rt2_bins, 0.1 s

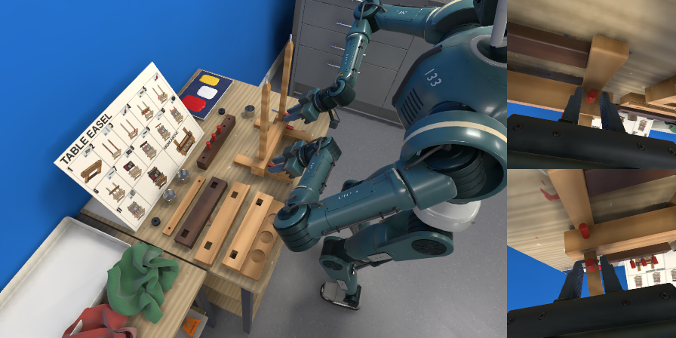R 438 -96 100, 70 2 -71, -3 100 0, 28. L 420 82 44, 70 2 -71, -2 100 0, 28. Base. Camera 248 690 921, 21 -53 -82, -92 -39 1

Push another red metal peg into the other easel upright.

0 122 125 132 130 130 126 191 123 130 134 126 129 130 191 128 128 128
